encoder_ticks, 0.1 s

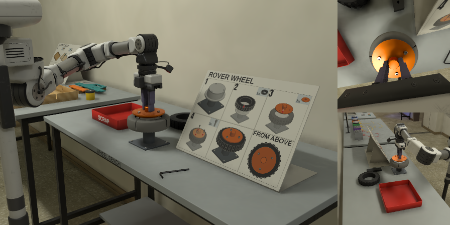R joints -27 102 74 117 72 98 -89, 581 -228 137, 0 -1 -100, -8 -100 1, 27. Torso joints 551. Base. Camera -200 -1178 438, 66 71 -25, 73 -68 0
1740,3209,2888,3383,2867,3164,1039,27,551,0,0,2048

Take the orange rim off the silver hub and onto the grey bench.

1740,3212,2885,3381,2864,3166,1039,0,552,0,0,2048
